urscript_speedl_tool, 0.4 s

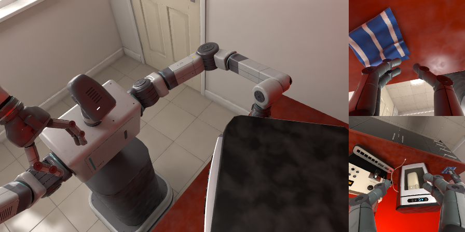R -300 506 300, 47 87 -18, 36 0 93, 69, tips 0 -44 146, 12 43 146, -12 43 147. L 262 902 613, 0 100 0, -84 0 -54, 24, tips 0 21 145, 12 -20 146, -12 -20 146. Camera 1868, -7 78 62, 100 9 0

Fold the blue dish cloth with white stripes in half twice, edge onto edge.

speedl(in_tool([0.000, 0.000, 0.000, 0.00, 0.00, 0.00]), a=5) # right
rq_move(114) # right
set_thumb([0.000, 0.000, 0.000]) # right
set_index([0.000, 0.000, 0.000]) # right
set_middle([0.000, 0.000, 0.000]) # right
speedl(in_tool([0.073, -0.033, 0.011, -0.01, -0.01, 1.09]), a=5) # left
rq_move(207) # left
set_thumb([0.000, 0.000, 0.000]) # left
set_index([0.000, 0.000, 0.000]) # left
set_middle([0.000, 0.000, 0.000]) # left
